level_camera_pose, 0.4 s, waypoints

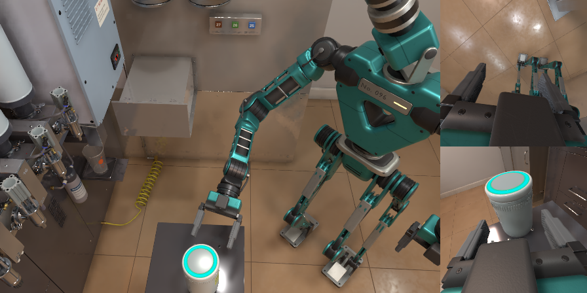R -23 894 441, -33 31 -89, -94 0 34, 94. L 445 744 310, 0 100 0, -67 0 74, 94. Camera 1009, 0 76 66, 100 0 0
R494724360467531411406500534094 L611686327500600500433500574094

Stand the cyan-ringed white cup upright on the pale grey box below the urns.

R487731340
